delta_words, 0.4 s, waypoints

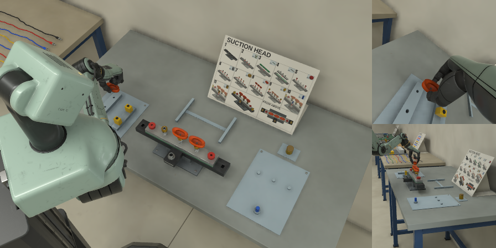R -370 1214 1093, 0 100 0, 54 0 84, 12, tips 19 34 148, 21 79 150, 8 52 79, -13 50 71. Base. Camera 1326, -3 81 59, 100 4 0

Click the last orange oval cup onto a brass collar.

R right 58 up 48 near 60 tipaway 0 close 12t502524492i504476492m500501497r500501497 B500500500
